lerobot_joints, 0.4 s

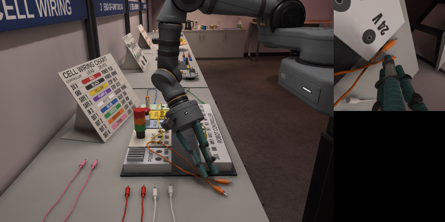R joints 57 -65 69 105 42 50 24, 363 66 48, -39 50 -77, -92 -22 32, 23. Torso joints 858. Base. Camera 474 678 475, 1 -93 -37, -100 0 -2
{"j1.pos": 56.6, "j2.pos": -64.8, "j3.pos": 69.5, "j4.pos": 105.3, "j5.pos": 42.2, "j6.pos": 49.6, "j7.pos": 24.1, "grip.pos": 18, "t1.pos": 858.1, "forward.pos": 0.0, "left.pos": 0.0, "turn_left.pos": 0.0}

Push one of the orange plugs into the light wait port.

{"j1.pos": 52.6, "j2.pos": -59.8, "j3.pos": 79.9, "j4.pos": 96.4, "j5.pos": 38.8, "j6.pos": 59.6, "j7.pos": 18.4, "grip.pos": 18, "t1.pos": 858.2, "forward.pos": 0.0, "left.pos": 0.1, "turn_left.pos": 0.0}
